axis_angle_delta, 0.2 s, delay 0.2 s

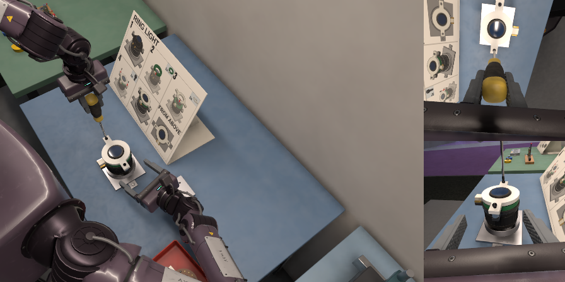R 321 -28 989, 1 98 -21, 100 -1 0, 84. L 348 131 1152, 0 0 -100, -98 20 0, 28. Base. Camera 73 -474 1937, 43 32 -85, 64 -77 4

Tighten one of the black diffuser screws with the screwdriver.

right position: 0.0 0.0 0.0
left position: 0.1 0.0 -0.3; rotation: -0.01 0.00 -1.00 48.8; gripper: 0.0
base: 0.0 0.0 0.0
